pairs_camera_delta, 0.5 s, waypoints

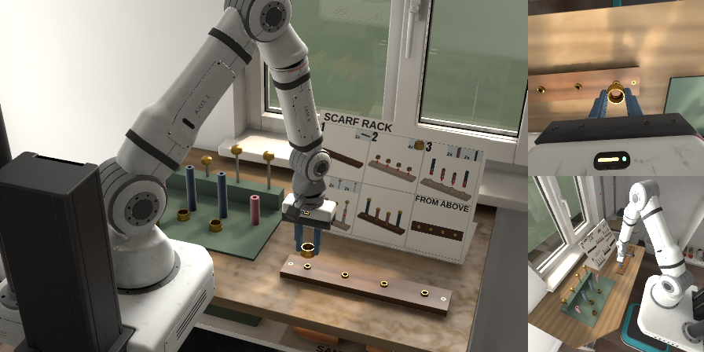R 100 161 1615, 1 86 51, -93 -17 32, 31. Base. Camera 1038, -1 -86 -51

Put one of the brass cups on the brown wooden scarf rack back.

position x=-1 y=+23 z=+14 rotation rx=+0.1 ry=+0.0 rz=-0.1 grip=-29 | base forward=+0 left=+0 turn_left=+0.0
